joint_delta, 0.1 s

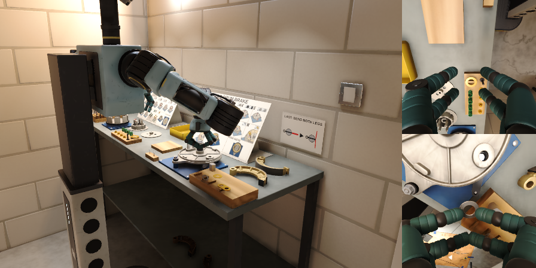R joints 49 44 -72 124 62 -100 122, 337 -135 110, -6 -6 -100, 67 -74 0, 13, tips 19 -14 109, 19 15 109, -19 5 107, -19 -5 107. L joints 82 99 -89 140 -95 85 -137, 303 335 200, 0 0 -100, -100 -2 0, 32, tips 19 24 131, 19 -24 131, -19 -24 131, -19 23 131. Torso joints 812. Base. Camera -319 -1090 527, 55 79 -29, 82 -57 0

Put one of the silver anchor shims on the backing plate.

R546342482379490470474487t500507495i500487490m500491493r500509493 L500501500500501499499500t500501500i500500500m500499500r500501500 B500500500
